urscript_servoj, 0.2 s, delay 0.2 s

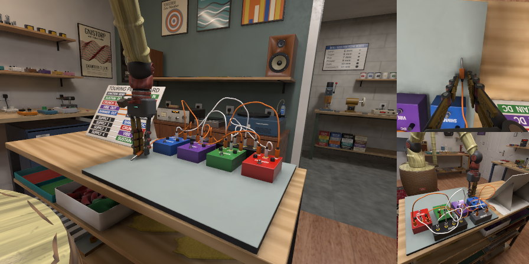R joints -32 41 9 91 0 40 24, 576 344 43, 0 -1 -100, -14 99 -1, 24. Torso joints 256. Camera 120 -207 253, 81 55 -20, 57 -82 4
servoj([-0.5628, 0.7127, 0.1487, 1.5863, -0.0069, 0.6914, 0.4267])
rq_move(208)
set_torso([0.256])

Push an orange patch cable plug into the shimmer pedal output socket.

servoj([-0.5619, 0.7294, 0.1582, 1.5803, -0.0031, 0.6697, 0.4198])
